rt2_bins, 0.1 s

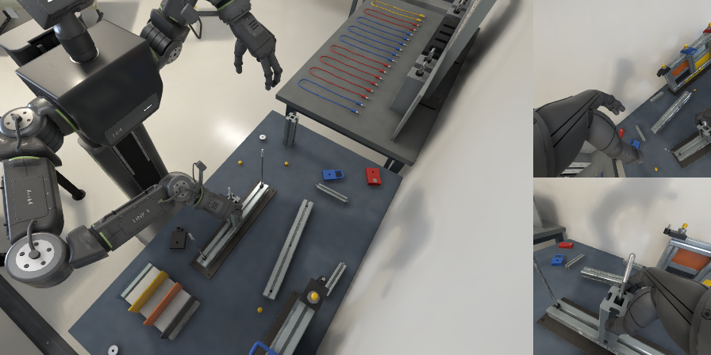R 482 -10 189, -2 48 -88, 100 1 -2, 36, tips 13 9 105, 20 58 106, 5 58 105, -9 36 47, -18 35 43. L 470 130 561, 0 0 -100, -100 0 0, 68, tips 13 2 105, 20 -77 106, 5 -80 105, -8 -34 56, -18 -33 50. Base. Camera 752 -269 965, -26 44 -86, 83 55 2

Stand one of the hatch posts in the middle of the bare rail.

0 128 128 128 128 128 128 133 128 127 128 128 130 128 128 129 128 128 128 128 128 128 128 128 128 128 128 128 128 61 128 128 128 128 129 128 128 128 128 128 128 128 128 128 128 128 128 128
